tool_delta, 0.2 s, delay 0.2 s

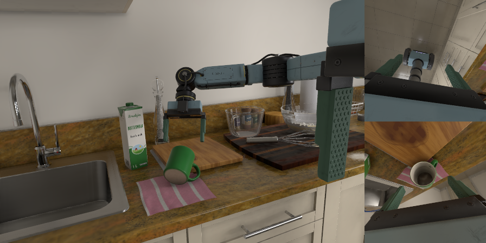R -9 221 724, -10 87 -49, 98 0 -20, 110. L 140 85 123, 0 100 0, -36 0 93, 110. Camera 343, -1 22 97, 100 6 0

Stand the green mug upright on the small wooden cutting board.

R497497504507494510500 L500500500
